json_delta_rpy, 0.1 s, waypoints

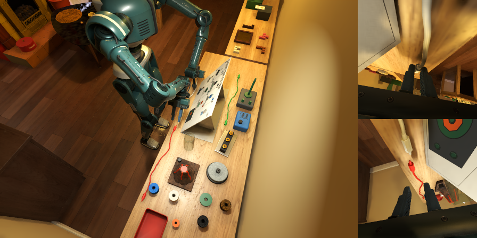R 349 -246 83, 6 -67 -74, 100 1 7, 27. L 352 199 25, 9 74 -67, -100 4 -9, 13. Base. Camera 580 -775 996, -20 49 -85, 93 35 -1

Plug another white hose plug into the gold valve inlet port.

{"right": {"position": {"x": 1.2, "y": 11.0, "z": -9.1}, "rotation": {"roll": 0.1, "pitch": -0.1, "yaw": -0.1}}, "left": {"position": {"x": -2.6, "y": -1.8, "z": 14.9}, "rotation": {"roll": -4.7, "pitch": -0.3, "yaw": 0.2}, "grip": 0.06}, "base": {"forward": -0.3, "left": 0.0, "turn_left": 0.0}}
